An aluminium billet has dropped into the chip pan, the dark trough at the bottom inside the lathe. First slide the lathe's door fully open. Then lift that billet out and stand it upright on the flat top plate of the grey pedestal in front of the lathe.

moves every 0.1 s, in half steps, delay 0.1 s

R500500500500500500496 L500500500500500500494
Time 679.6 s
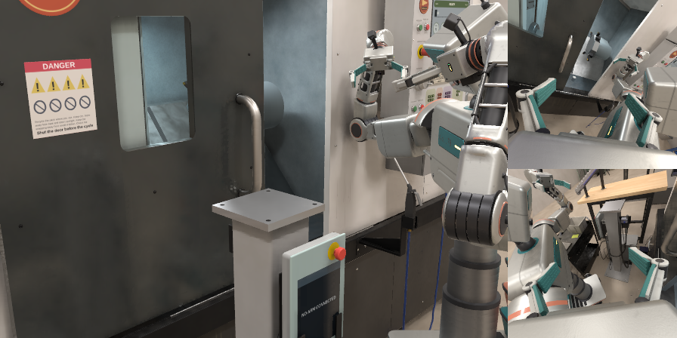C515 R596549685480545413404509527144e603600764 L594533567462529588584471546144e594585472

R499498497500502500500 L494504506498500499500
R502492494501504498493 L485508516496500500489
R500484488504508498500 L467518533489500498500
R500476481506512494497 L450526553485500498494
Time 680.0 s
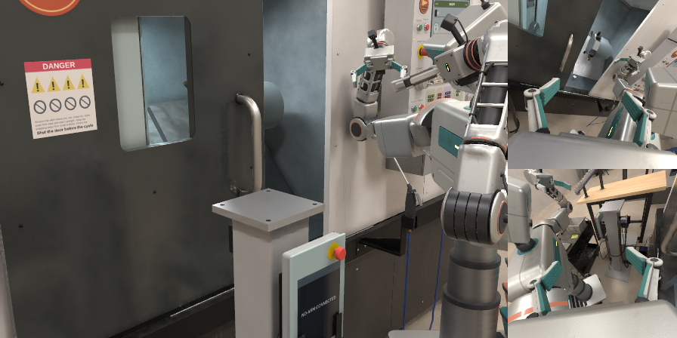C515 R596548685479546414405510528136e603600764 L592534568462530587584471547133e593585472

R500468474507518493500 L432534570482500495500
R499462468508522491496 L419538583479498496495
R498458466509526489500 L411542588479494496500
R498456463509528489496 L407542590479492499494e448466559
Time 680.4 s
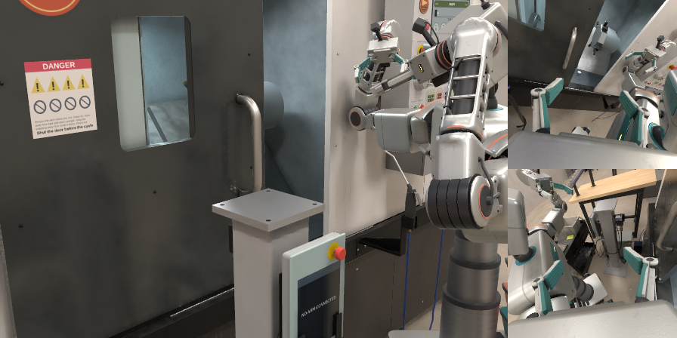C515 R596543680473551419408512538129e602589764 L581539580463541583583474550121e588581477

R498458463509530489500 L405540589483490501500
R496462462508532488497 L405540589486488503495
R492468464508532488500 L404540588488488504500
R490470463508532488496 L404540588490488505494
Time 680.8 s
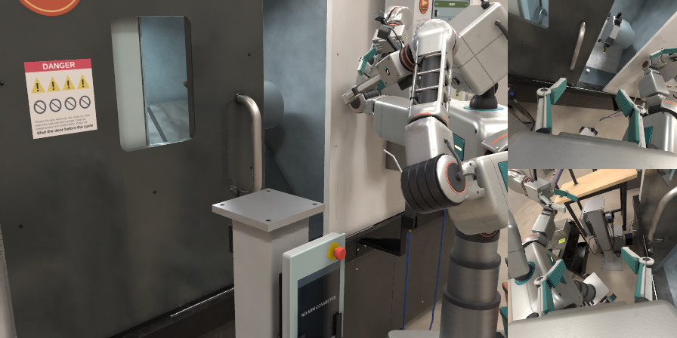C515 R595536674463558428418516554121e601572762 L566546595458549577580480556110e579575487

R488474466508532488500 L404542588491490506500
R487478465506534490496 L402544587492490509495
R485482467506534490500 L405546586494492510500
R484488469506534490497 L405546586495492511494
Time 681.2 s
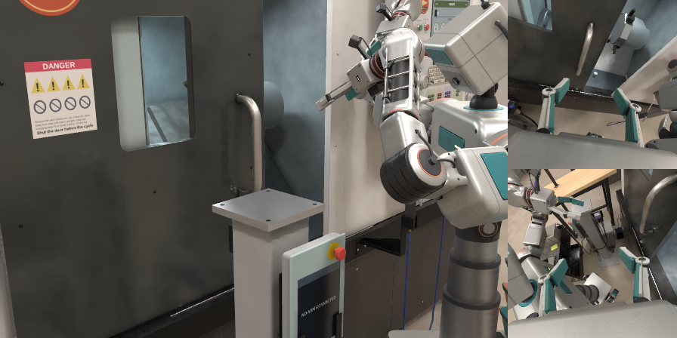C515 R593532668455564438431518570113e600558756 L550553610453552571578486562099e572573498

R482492472505534489500 L406548587496494510500
R479496473504534490496 L406550587498494511494
R477500476504534490500 L408552588498494511500
R476506475504534493500 L410552590499494513500e469530575
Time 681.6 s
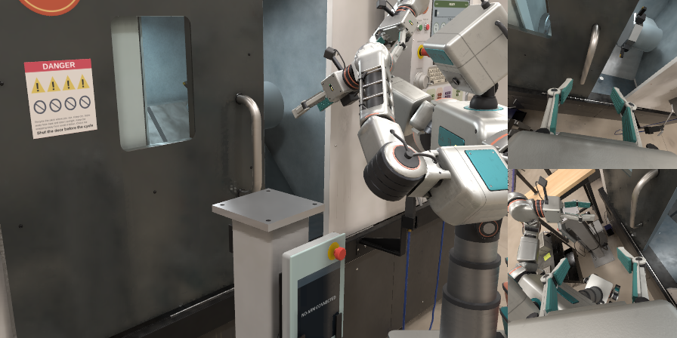C515 R590531663448569450447520583106e600547751 L534561624448551568576492564087e567575509

R475510477504534493500 L411552591500494512500e471530579
R475514479504532493500 L411552591500492512500e473532583
R476514482502528494500 L417546585499490509500e478526579
R480516487500524496500 L429542578500490507497
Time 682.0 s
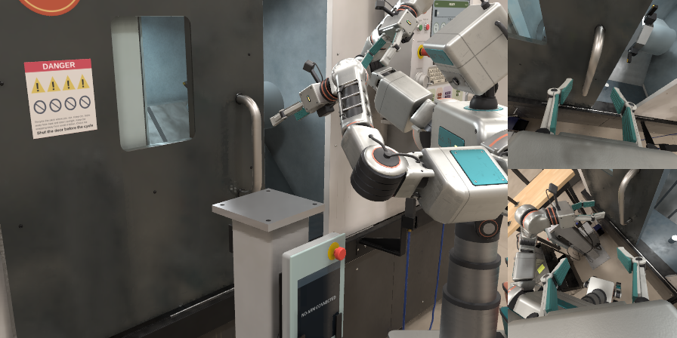C515 R586533660443573463465519592106e601539745 L519569639443549566574497567087e562579521

R482512491499520497500 L445532564500492507497
R487510494501514498500 L461524546501492506500
R493506496501508498500 L476514527
R498504496 L487508513
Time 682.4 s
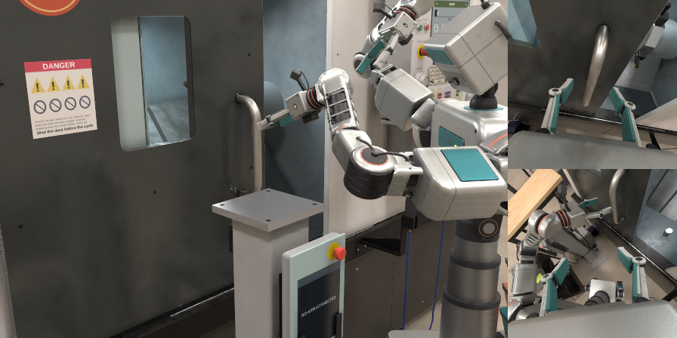C515 R583535658441575469476520595106e600536742 L510575649438547563571500570084e559582533

hold
L498502503
L499500502
hold
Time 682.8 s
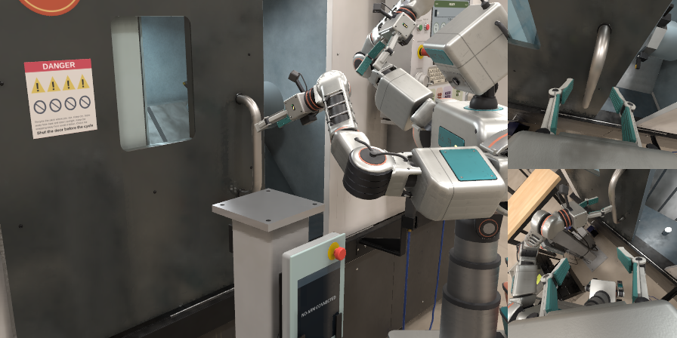C515 R583535658441575470477520595106e600536742 L509575651437547562570500571084e559583535

hold
R496504500500504500500 L492506509
R490508496501510498500 L483514520500500500493
R483516494501518498500 L466528535
R475524491502524497500 L453536548500500500482
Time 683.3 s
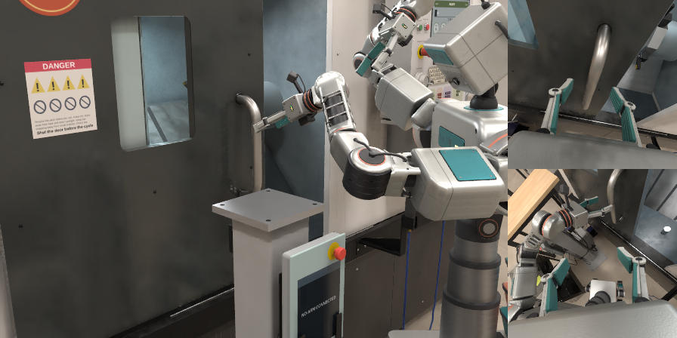C515 R582536657440575472480520596106e600536741 L508577652437547562570500571084e559583536

R467536488502530497500 L447540554
R458544488502534497500 L450540553500500500487
R454552490502538497500 L460534541
R452558490503538499500e494484475 L470524528500500500460e502504527
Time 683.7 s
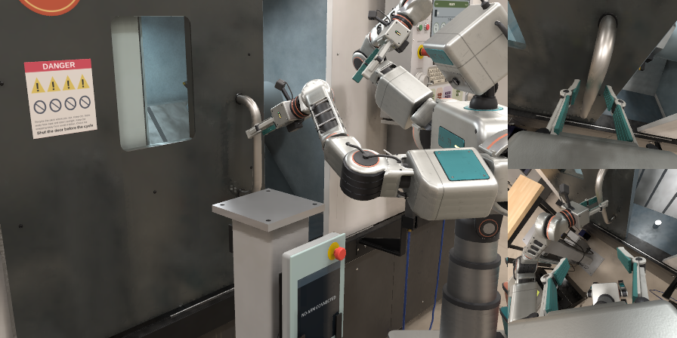C515 R576542656438577483497519598106e599533738 L499583661438547562571500571055e558586544

R449564494504540500500e494486475 L481512514501500503460
R447568494503538502500e490490475 L490504505502500501460
R444574498505538503500e488492471 L491502499501498503490
R440578502504538505500e485492471 L488502497500498500490
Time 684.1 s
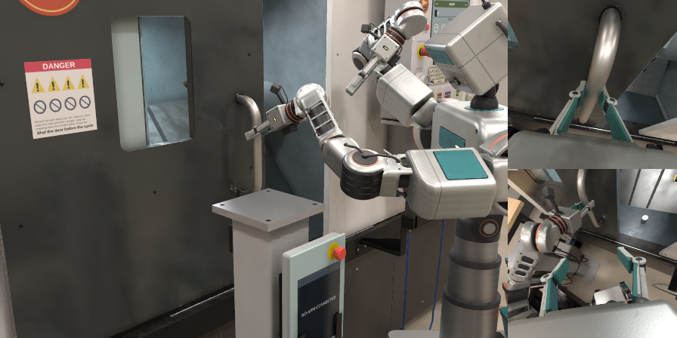C515 R568552654436577500519517597106e597531733 L497585663438547562571500571028e558587548

R440582505506536506500e484492466 L480502490500498500490
R442580506507536507500e485490464 L471502479500496500500
R441584507510534506500e484490459 L452502460500494500500
R438584508512534508500e486486455 L428502438500490500500
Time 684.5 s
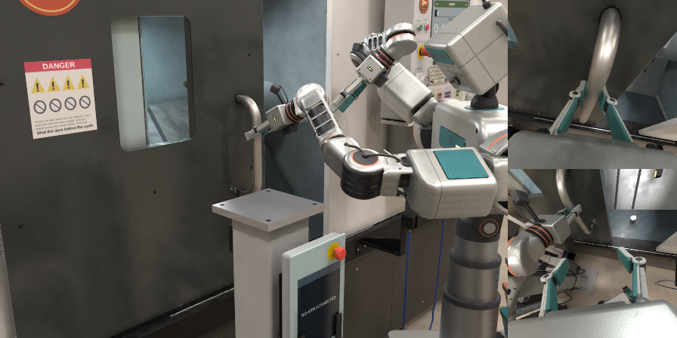C515 R559565655435574516539514591106e595530728 L497585663438547562571500571028e558587547

R437586510512534508500e479492451 L400502411500486500500
R436586511515532507500e478492446 L377502388502482501500
R436586514515532507500e475496442 L362502374502476501500
R437584517517532506500e474498436 L358502369502476501500
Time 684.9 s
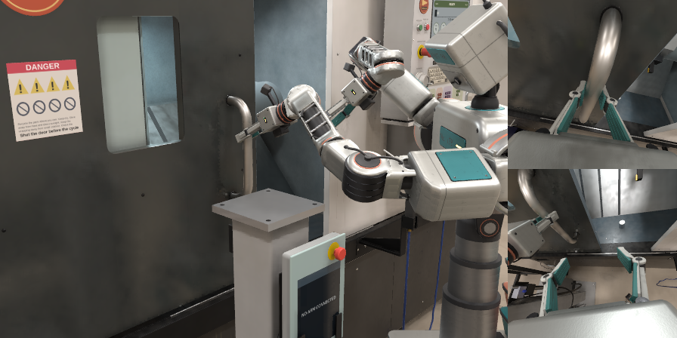C515 R550579658437570534556510582106e592528720 L488585654436547561569500572028e558588543

R442584520517532506500e476498430 L362502374500476500500
R445582527518532505500e472504428 L369502381500476500500
R449580532518530505500 L378502389499478502500
R452578538519532503500e470516431 L385502394499478502500
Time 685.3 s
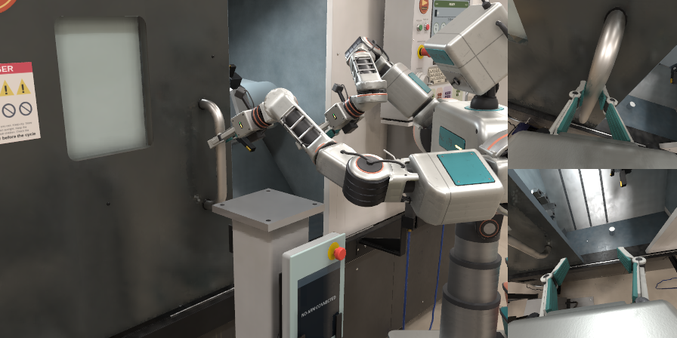C515 R540593661443563553570504571106e587528708 L468585636431547555562499579028e559588538

R456576543519532503500e473518435 L386502392499478502500
R459576550518534502500 L383502390499478502500
R465572556513534501500 L381502386499478502500
R469572563510534499500 L382502387499478502500
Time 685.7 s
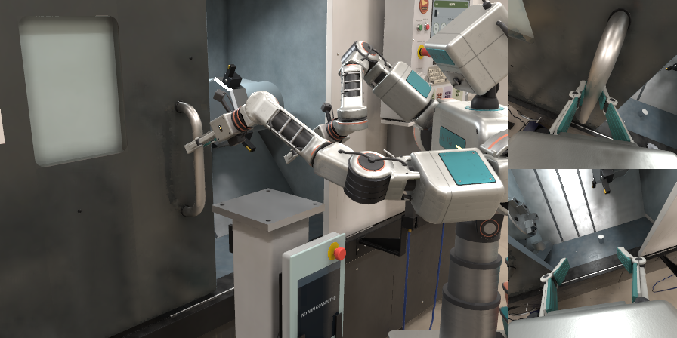C515 R534606669454556569583498556106e582531697 L453585622427547549555499583028e559587537

R476568570504534500500 L396502398499480502500
R484564573497532501500 L413502416499484502500
R492554568493528503500 L437502439499486502500
R498542558492522502500 L459502457
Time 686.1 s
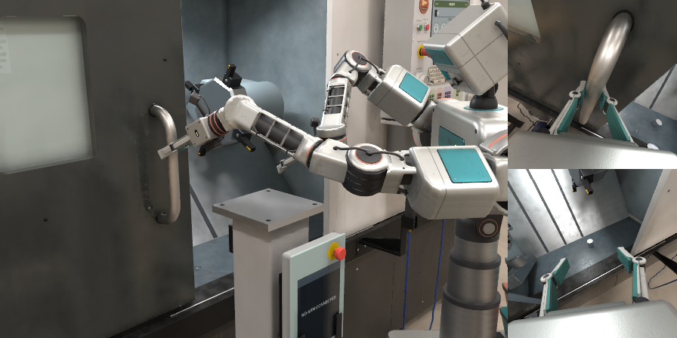C515 R530617680469554578592497539106e577538697 L437585607423547544549500587028e559583541

R501530543492516502500 L470502469500490500500
R501520529 L477502473
R499512516494506501500 L475502472500492500500
L473502471500492500500
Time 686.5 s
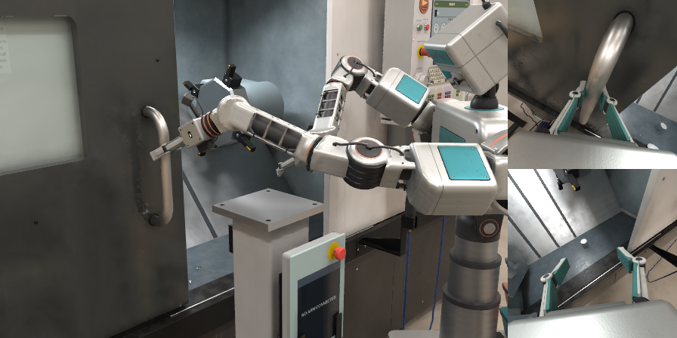C515 R531622688475557578595500530106e575543703 L434585604422547542547500588027e559580545

L475502472
R497502498
hold
hold
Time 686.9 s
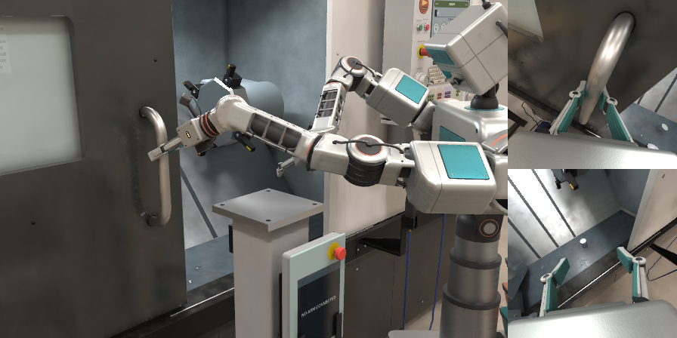C515 R531622688476558578596500529106e575543705 L433585603422547541547500589027e559579547

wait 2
R495502497
R493504496
hold
R492502497
R494502498
L482502479500494500500
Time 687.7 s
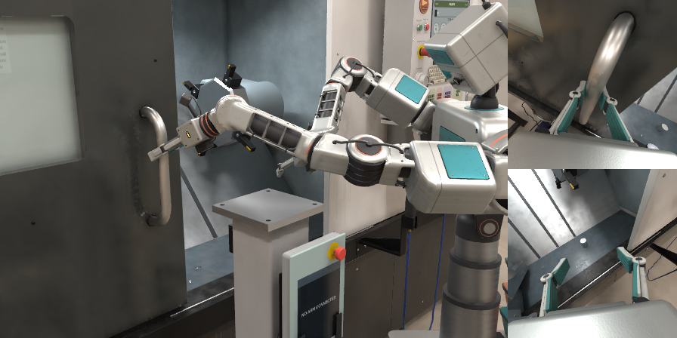C515 R531622688476558578596500529106e575544705 L433585603422547541546500589027e559579547

hold
L482502479500494500540
R491504499501502498500 L489502488500494500540
R487508501502504497500 L498502499500494500540
R481516504502506494500 L515500514
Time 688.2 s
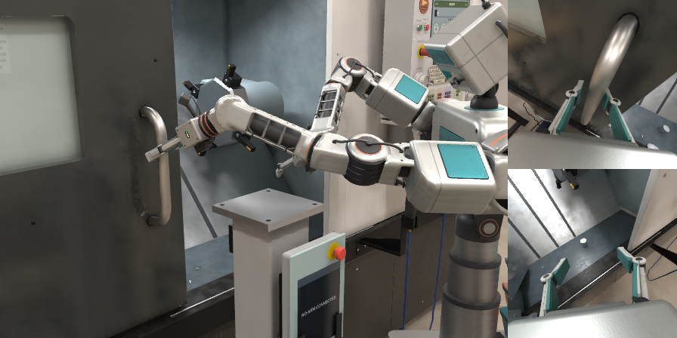C515 R530622688476558578596500529106e575544705 L432585602421547540545500589038e559579547

R476524511502510494500 L521492511
R468540517504510493500 L528484497
R457554523506510494500 L535480482
R455566533508504495500 L554468471
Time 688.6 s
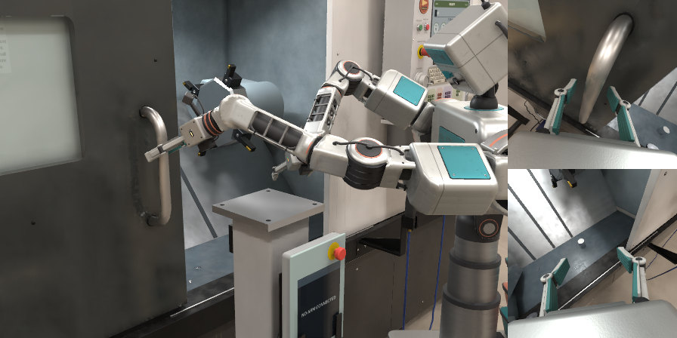C515 R526626690482558580597497524106e572547702 L434584602420547538543500590070e559580543

R456572539507500500500 L577456461500502500500
R462576545508494503500 L594452449
R464576548508490505500 L601460434499504497500
R467576552507484507500 L603474421
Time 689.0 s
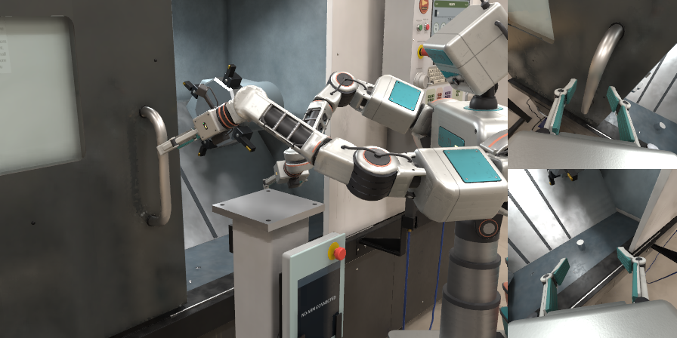C515 R520636695485555582597494522106e568557701 L443579598420546538543500590070e560582527

R469574556506482509500 L602484411499504494500
R472574558505482508500 L602490404497504493500
R471572560503484507500 L598494399498504492500
R470570562501484506500 L595494395496504491500
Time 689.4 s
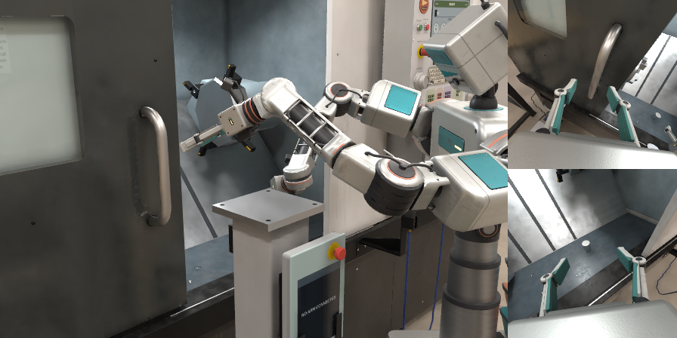C515 R514650705476550583595496530106e566565706 L462574583421548539544500590070e567583505

R471568564500484507500 L593494395
R471566567498484506500 L591490394495502492500
R471566567498486506500 L592488393497500493500
R469564568498488503500 L590488392495498492500
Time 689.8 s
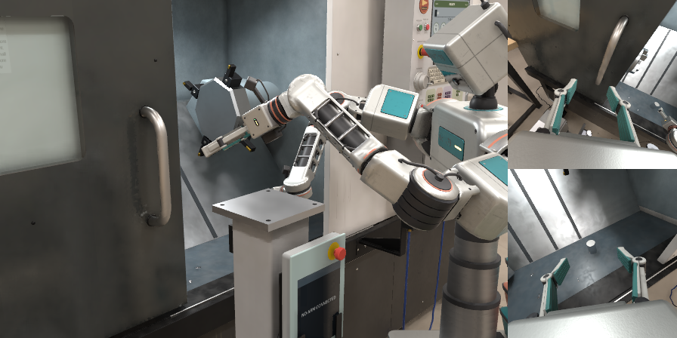C515 R509662715467548581592499538106e566573713 L477573565423551539545500589070e578583488

R468562569499488502500 L589486391497498493500
R468560569497490501500 L587484389497498493500
R468560572497490501500 L585482388498498492500
R467558571496492500500 L585480388497496493500
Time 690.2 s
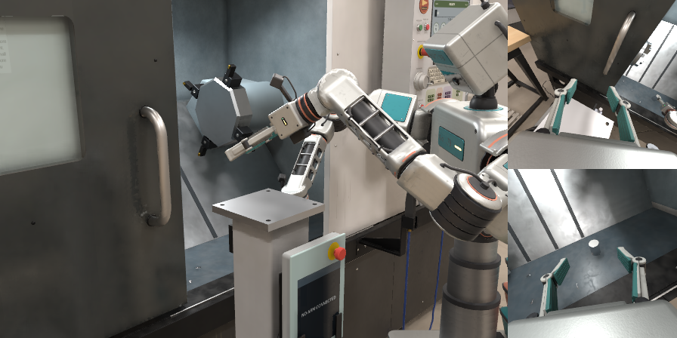C515 R503672727461548578590501544106e568581721 L492571547424554537544501590070e592583474

R465558573496492500500 L584478387497496493500
R465554573497492498500 L585478388497496493500
R465554573497494498500 L585476388499496494500
R467548567495496497500 L587476389499496494500
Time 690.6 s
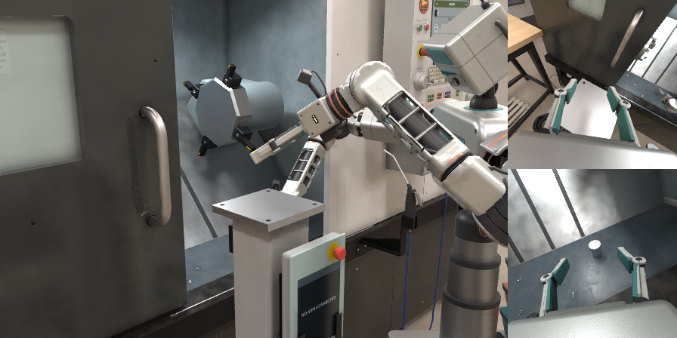C515 R498682739459550576588501547106e570590728 L506568529425557534542500591070e607582463

R470544562495496497500 L586476391
R475536550 L589478393499498497500
R481528540497496498500 L591482394
R484520528 L588486402500500500500
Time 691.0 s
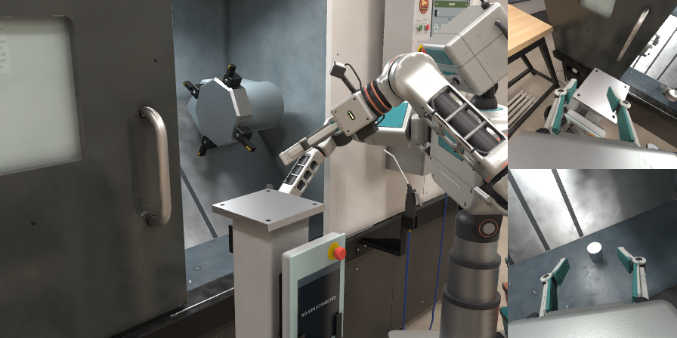C515 R493690750458553574587500549106e573597731 L520564510425558532540500592070e624582457

R489516521498498499500 L582490412
R492510516498500499500 L566492433502502501500
R494508510 L546496454
L527498472500502500500
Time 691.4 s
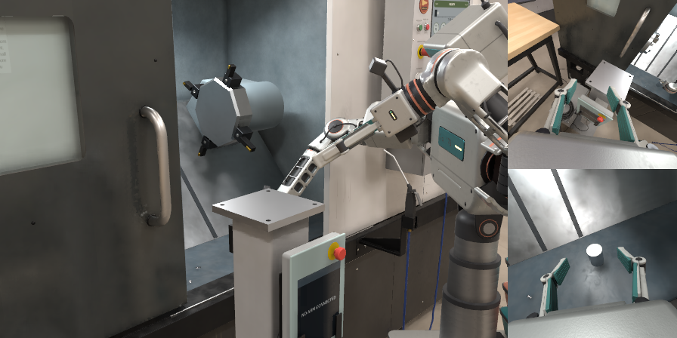C515 R491693754458554573587500550106e574600732 L534562495425558533540500592070e641583453

R499502502 L514500485
hold
hold
hold
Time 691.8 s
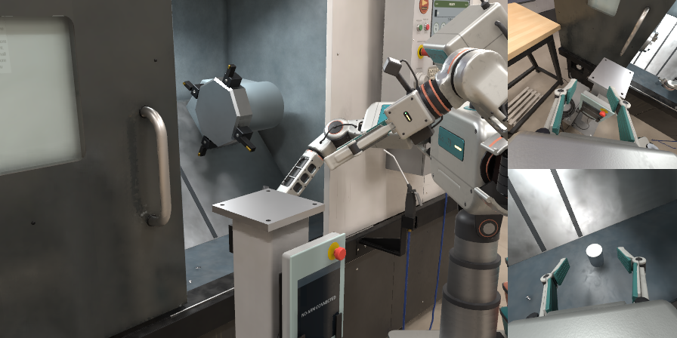C515 R490693755458554573587500550106e574600732 L538562492425558533541500591070e645583453

R500500500 L500500500
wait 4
R502500501
R504498500
hold
hold
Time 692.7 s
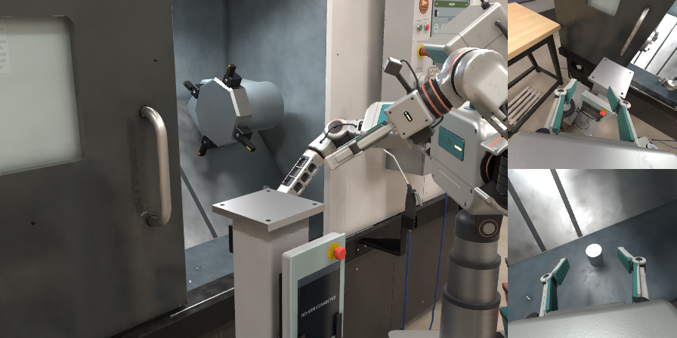C515 R491693755458554573587500550106e574600733 L538562492425558533541500591070e645583453

hold
R499502502
R496512510
R490526520
R482546536
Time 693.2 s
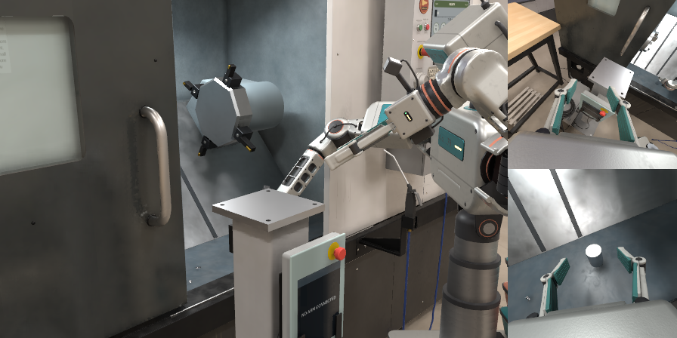C515 R491693755458554573587500550106e574600733 L538562492425558533541500591070e645583453

R474562548500500500490
R472574556
R470576554500498500482
R473568549
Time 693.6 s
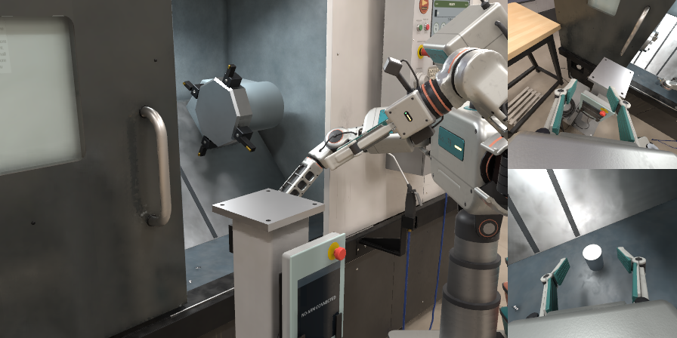C515 R487702762459554573587500549101e574610730 L538562492425558533541500591070e645583453

R477556540500498500492
R484538528
R491524518
R495512508
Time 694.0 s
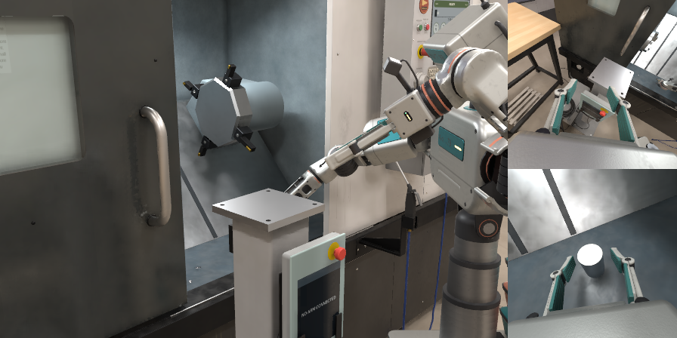C515 R483712770459554573587500549080e576623722 L538562492425558533541500591070e645583453

hold
hold
R498500499500500500460
R500500500500500500460
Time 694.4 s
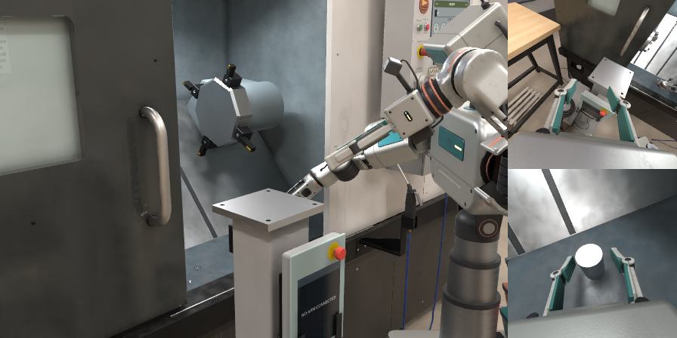C515 R483714771459554573587500549080e576626720 L538562492425558533541500591070e645583453

R500500500500500500460
R500500500500500500460
R500500500500500500460
R500500500500500500490
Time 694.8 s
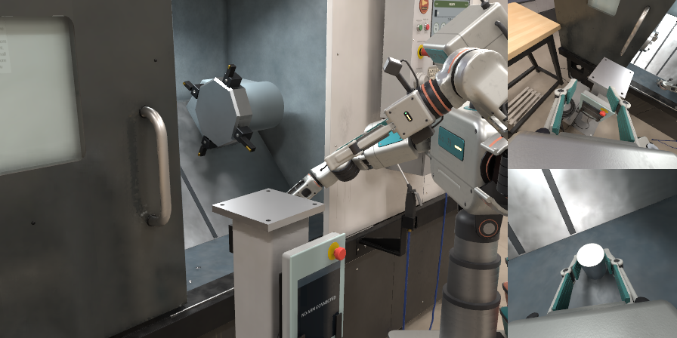C515 R483714771459554573587500550049e576626720 L538562492425558533541500591070e645583453

R500498500500500500490
R498490499500500500490
R498478496
R490456489
R483438478
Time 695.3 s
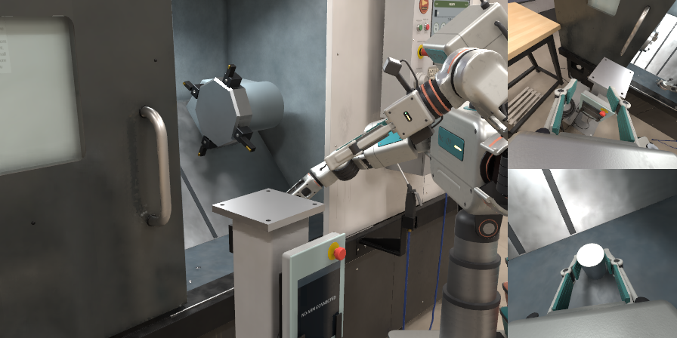C515 R482713770459554573587500550049e576625721 L538562492425558533541500591070e645583453

R471428463
R465430451
R465442451
R469458459
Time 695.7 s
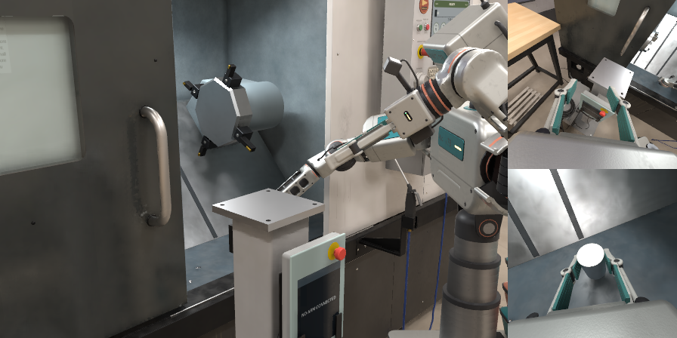C515 R479703766458554573587500550049e573616723 L538562492425558533541500591070e645583453

R480476475
hold
R498496496
hold
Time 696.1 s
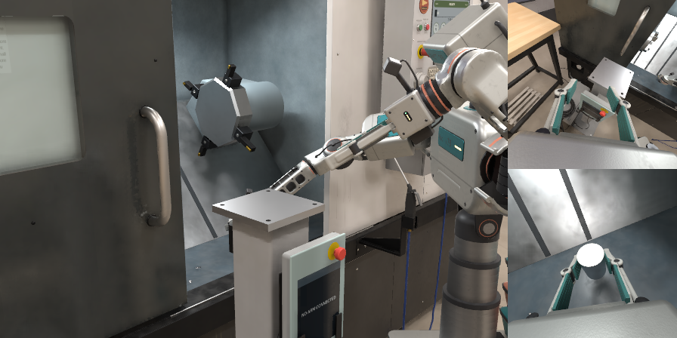C515 R475697760459555573587500549049e571614720 L538562492425558533541500591070e645583453

hold
hold
R495484490
R490470475
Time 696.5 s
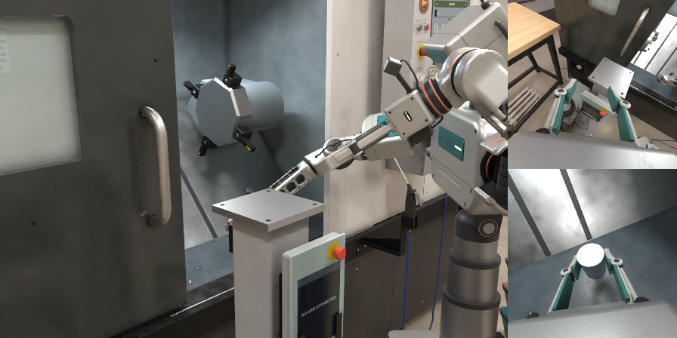C515 R475698760459554573587500550049e571614720 L538562492425558533541500591070e645583453

R479452444498500499500
R468440416497500498500
R463434394495500497500
R462430385495498497500e474452441
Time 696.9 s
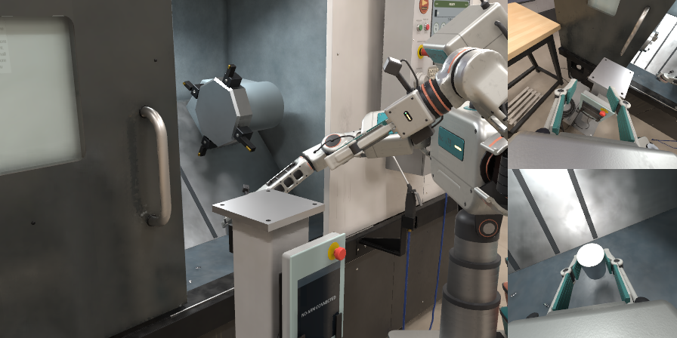C515 R471690751459556572587500550049e569610717 L538562492425558533541500591070e645583453

R464428382495494497500e475450446
R466426381495490497500
R470424379495486497500
R473424378495484497500
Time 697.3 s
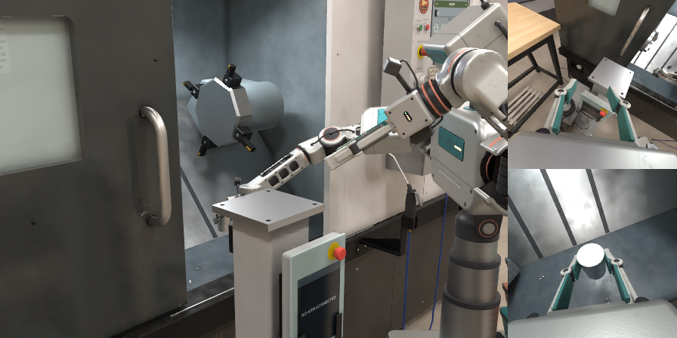C515 R465679731457559569585500553049e565603709 L538562492425558533541500591070e645583453

R478422379495482497500
R482422379495482497500
R485420382495480497500
R488420381495476497500
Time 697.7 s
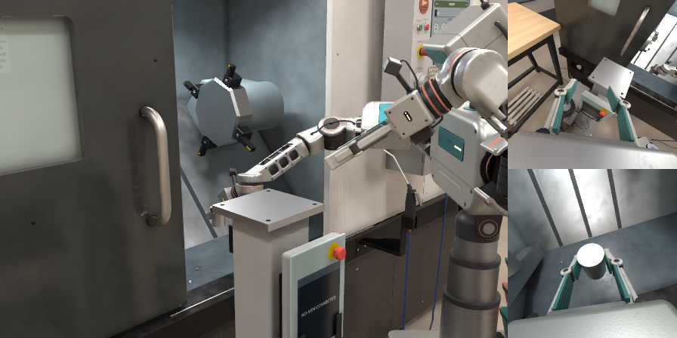C515 R461666711452562562579500561049e563593703 L538562492425558533541500591070e645583453

R490418382496474495500
R493418381496472495500
R497416382498472496500
R500416381497470498500
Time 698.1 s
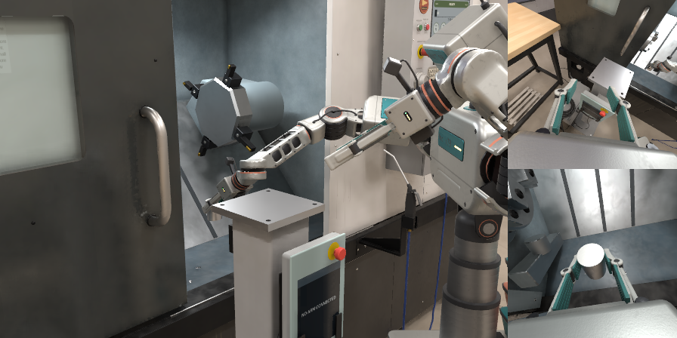C515 R459653692445564553569499572049e562584700 L538562492425558533541500591070e645583453

R503416383497468498500
R506418383497466498500
R509418382498464496500
R511418382499464497500
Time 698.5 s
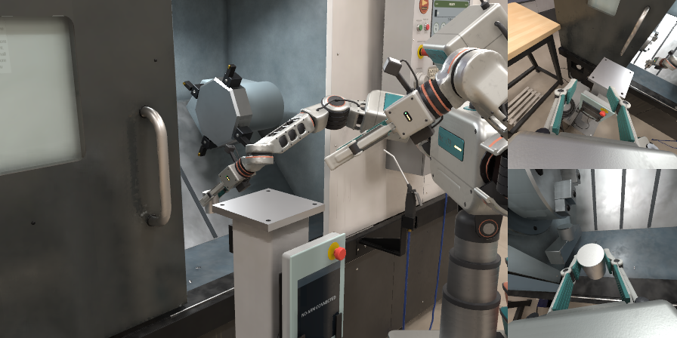C515 R459639672437566541555500584049e563574697 L538562492425558533541500591070e645583453

R514418381499462497500
R518418383498462499500
R522420384498460499500
R525422383498460499500
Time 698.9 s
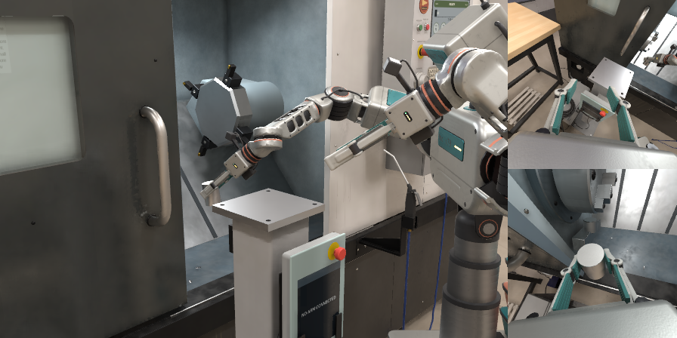C515 R462626652431567526535500594049e564566695 L538562492425558533541500591070e645583453

R525424383500458500500
R528426382500458500500
R529426383500456500500
R533428386500456500500e510470485
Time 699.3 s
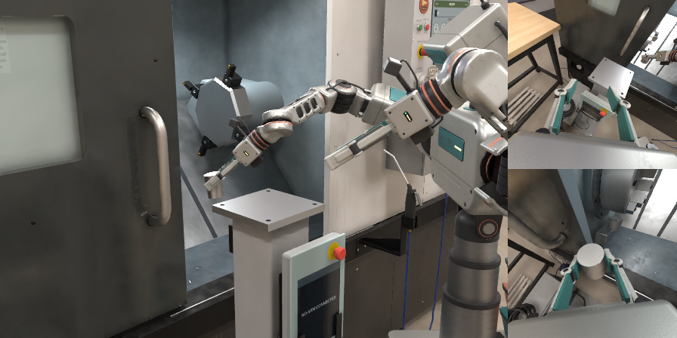C515 R465615635427567511515500599049e566560693 L538562491425558533541500591070e645583453

R535430385499456502500e510472485
R538432384499456502500e509476482
R541436384498456503500e506482483
R541438387498456503500
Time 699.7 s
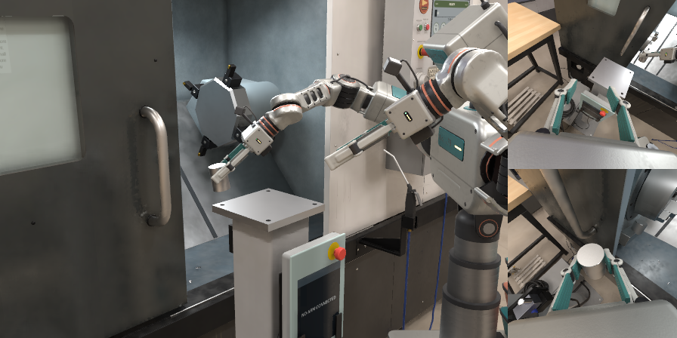C515 R472602613427567491487500599049e567556689 L538562492425558533541500591070e645583453

R544440386498454503500
R546444387500454504500
R547446385498454506500
R550450385497454505500
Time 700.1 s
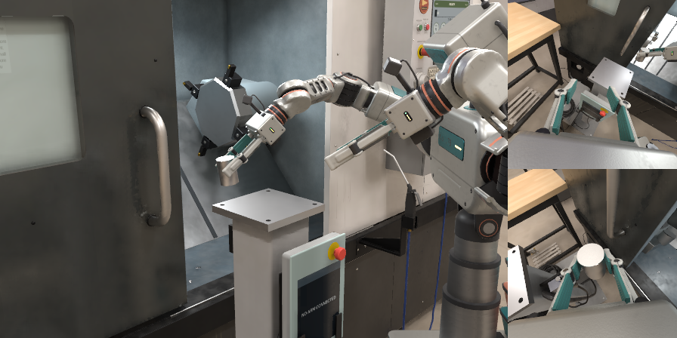C515 R479593595430566472462499592049e568554686 L538562492425558533541500591070e645583453

R553452384496454507500
R553456387494454506500
R554460385494454506500
R556462386494454506500
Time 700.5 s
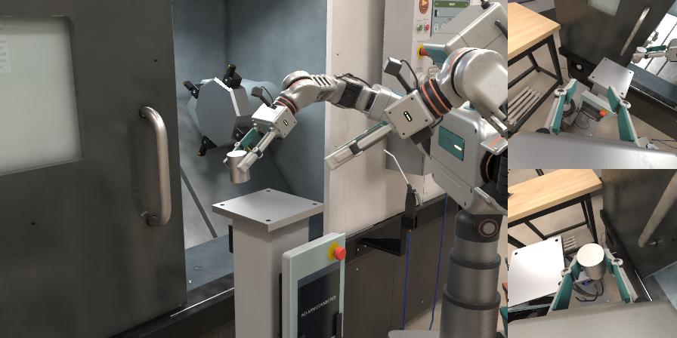C515 R487585575438563453439500579049e568555680 L538562492425558533541500591070e645583453

R560468384494454506500
R561474382491454506500
R562482383490456508500
R560492387488458507500
